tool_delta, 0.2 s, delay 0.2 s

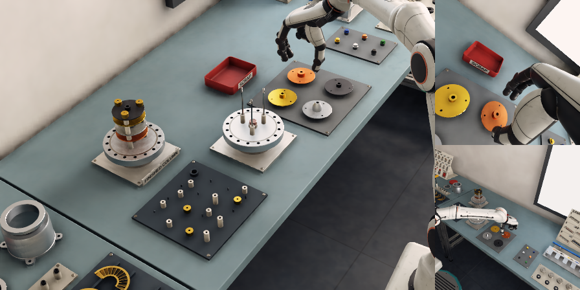R 180 1016 1520, 0 100 0, -74 0 67, 76, tips 22 18 177, 34 115 178, 9 115 178, -14 57 94, -31 56 85. Base. Camera 1079, -3 66 75, 100 5 0

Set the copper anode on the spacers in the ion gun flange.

R502499516500500501501t500500500i500500500m500500500r500500500l500500500 B500500500
